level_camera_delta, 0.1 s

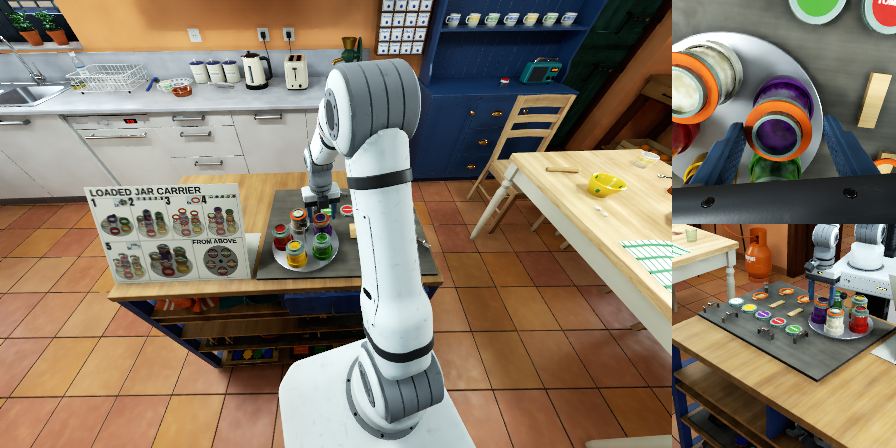R -46 580 572, 0 100 0, 97 0 24, 66. Camera 686, 0 73 68, 100 0 0

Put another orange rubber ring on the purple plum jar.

R500499500500500500501
